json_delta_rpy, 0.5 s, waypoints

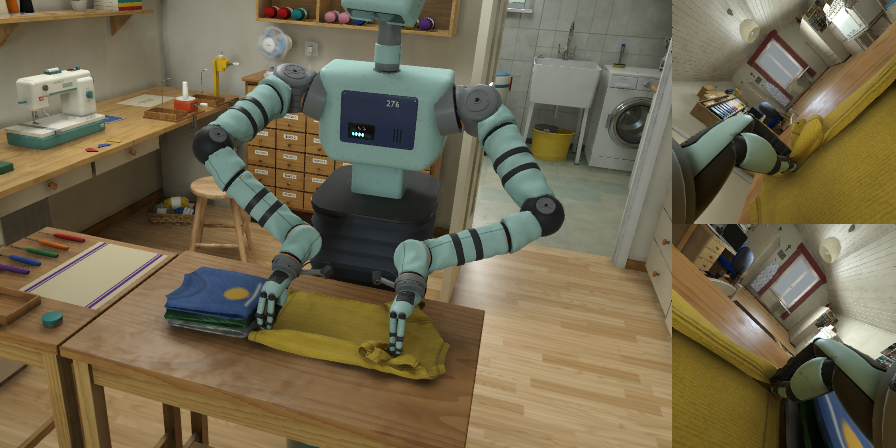R 532 -111 27, 37 -6 -93, 91 -18 37, 0, tips 12 33 105, 18 40 105, 4 41 105. L 524 148 30, 44 1 -90, -90 -4 -44, 0, tips 10 -32 106, 14 -43 106, 3 -42 107. Base. Camera 1459 247 689, -89 -22 -40, -26 96 5

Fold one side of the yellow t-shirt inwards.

{"right": {"position": {"x": -12.6, "y": 0.7, "z": -2.0}, "rotation": {"roll": 0.0, "pitch": 0.1, "yaw": 0.0}, "thumb": {"thumb_x": 2.4, "thumb_y": 17.0, "thumb_z": -6.6}, "index": {"index_x": -1.6, "index_y": -10.2, "index_z": -4.6}, "middle": {"middle_x": 0.0, "middle_y": -4.3, "middle_z": -2.2}}, "left": {"position": {"x": -10.2, "y": -0.7, "z": -2.0}, "thumb": {"thumb_x": 4.3, "thumb_y": -20.5, "thumb_z": -7.7}, "index": {"index_x": 2.3, "index_y": 14.3, "index_z": -5.8}, "middle": {"middle_x": 0.2, "middle_y": 8.4, "middle_z": -5.2}}, "base": {"forward": 0.1, "left": -0.4, "turn_left": 0.0}}
